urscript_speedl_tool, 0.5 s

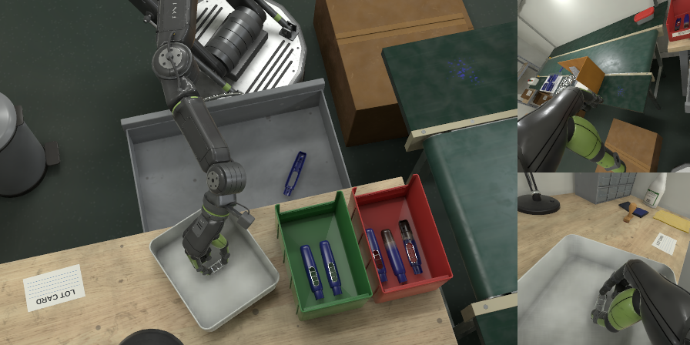R -104 1465 376, 24 91 -35, -83 0 -56, 16, tips 15 22 125, 15 63 126, 6 44 73, -10 40 65, -21 39 59. L 202 1130 1110, 0 100 0, -85 0 53, 96, tips 15 12 123, 21 -106 124, 4 -106 125, -13 -107 122, -28 -104 102. Camera 1649, 0 93 38, 100 0 0

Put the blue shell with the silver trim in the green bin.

speedl(in_tool([0.016, 0.001, -0.034, 0.00, 0.00, 0.00]), a=5) # right
rq_move(251) # right
set_thumb([0.000, -0.006, 0.000]) # right
set_index([0.000, 0.006, 0.002]) # right
set_middle([0.000, 0.001, -0.008]) # right
set_ring([0.000, 0.000, -0.008]) # right
set_little([0.002, 0.002, -0.006]) # right
speedl(in_tool([0.000, 0.000, 0.000, 0.00, 0.00, 0.00]), a=5) # left
rq_move(0) # left
set_thumb([0.000, 0.000, 0.000]) # left
set_index([0.000, 0.000, 0.000]) # left
set_middle([0.000, 0.000, 0.000]) # left
set_ring([0.000, 0.000, 0.000]) # left
set_little([0.000, 0.000, 0.000]) # left
